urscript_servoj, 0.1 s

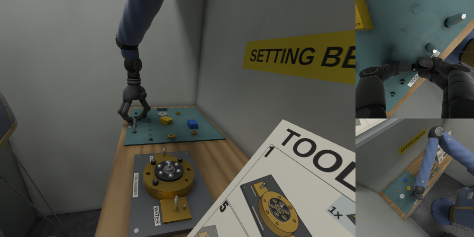R joints 114 10 -116 116 -61 12 1, 605 82 19, 0 0 -100, -98 -22 0, 16, tips 0 -20 159, 15 18 160, -15 18 160. Torso joints 618. Camera 394 -649 328, 49 79 -37, 86 -51 5
servoj([1.9848, 0.1773, -2.0269, 2.0218, -1.0626, 0.2082, 0.0147])
rq_move(228)
set_thumb([0.000, -0.020, 0.159])
set_index([0.015, 0.018, 0.160])
set_middle([-0.015, 0.018, 0.160])
set_torso([0.618])

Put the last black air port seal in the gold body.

servoj([1.9843, 0.1779, -2.0269, 2.0226, -1.0623, 0.2067, 0.0149])
rq_move(230)
set_thumb([0.000, -0.018, 0.159])
set_index([0.015, 0.016, 0.160])
set_middle([-0.015, 0.016, 0.160])
